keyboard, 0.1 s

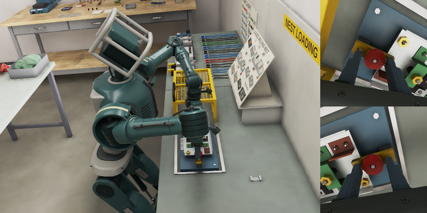R 71 913 1068, 0 100 0, -14 0 -99, 42. L 86 912 1334, 0 100 -1, 18 -1 -98, 42. Base. Camera 986, -6 52 85, 99 11 0

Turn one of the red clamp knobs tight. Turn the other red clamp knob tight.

R> q11 L> q11
